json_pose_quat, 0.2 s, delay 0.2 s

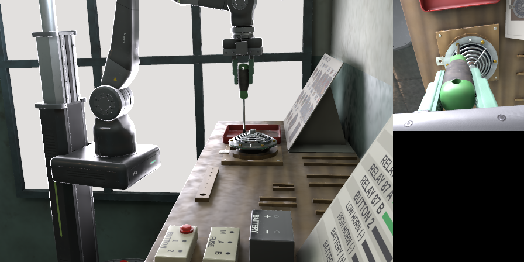R 527 -7 221, 0 0 -100, 98 19 1, 31. Base. Camera 893 -1253 378, -38 90 -23, 92 38 -4
{"arm": {"position": [0.527, -0.007, 0.221], "rotation": [0.002, 0.637, 0.771, 0.002], "gripper": 0.031}, "base": [0.000, 0.000, 0.000]}

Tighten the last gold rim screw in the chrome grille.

{"arm": {"position": [0.525, -0.006, 0.217], "rotation": [0.002, 0.772, 0.635, 0.001], "gripper": 0.021}}
